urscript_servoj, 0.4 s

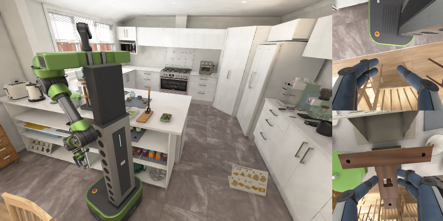R joints 14 49 93 19 -106 161, 678 -340 1238, -1 -1 -100, -96 -28 1, 37, tips 0 -28 144, 12 27 146, -12 27 146. L joints -5 -51 116 3 -105 5, 37 219 761, 0 0 -100, -100 0 0, 40, tips 0 29 145, 12 -28 146, -12 -28 146. Torso joints 687. Base. Camera -915 584 1675, 44 -78 -44, -86 -51 4
servoj([0.2512, 0.8625, 1.6252, 0.3375, -1.8549, 2.8086]) # right
rq_move(179) # right
set_thumb([0.000, -0.028, 0.144]) # right
set_index([0.012, 0.027, 0.146]) # right
set_middle([-0.012, 0.027, 0.146]) # right
servoj([-0.0808, -0.8882, 2.0207, 0.0529, -1.8294, 0.0794]) # left
rq_move(175) # left
set_thumb([0.000, 0.029, 0.145]) # left
set_index([0.012, -0.028, 0.146]) # left
set_middle([-0.012, -0.028, 0.146]) # left
set_torso([0.687])
set_base([0.000, 0.000, 0.0000])

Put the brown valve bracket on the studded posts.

servoj([0.2537, 0.8532, 1.6344, 0.3457, -1.8512, 2.8127]) # right
rq_move(210) # right
set_thumb([0.000, 0.001, 0.134]) # right
set_index([0.012, 0.001, 0.136]) # right
set_middle([-0.012, 0.001, 0.137]) # right
rq_move(174) # left
set_index([0.012, -0.027, 0.147]) # left
set_middle([-0.012, -0.027, 0.147]) # left
set_base([0.000, 0.000, -0.0001])
